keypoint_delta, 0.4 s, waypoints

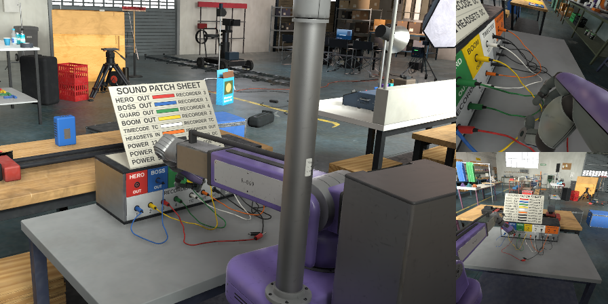R -113 604 1607, -21 90 38, 93 7 35, 7, tips 18 30 104, 18 66 105, 6 36 87, -9 31 78, -18 32 70. Base. Camera 751, 1 28 96, 100 -4 0

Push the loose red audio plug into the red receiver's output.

R569535455557504520552502497t499499500i499500500m500500500r500500500l501500500 B500500500
